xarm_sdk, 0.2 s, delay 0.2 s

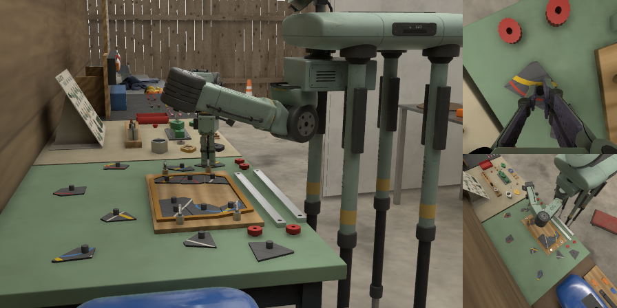R 432 -218 22, 0 0 -100, 34 94 0, 11. Base. Camera 691 1445 428, -19 -96 -22, -98 20 0
arm.set_servo_cartesian([432.1, -218.5, 21.8, 179.9, -0.1, 160.1])
arm.set_gripper_position(80)
base.move(0.0, 0.0, 0.0)

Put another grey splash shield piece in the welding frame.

arm.set_servo_cartesian([439.1, -206.9, 66.3, 179.9, 0.0, 162.5])
arm.set_gripper_position(0)
base.move(0.0, -0.2, 0.0)
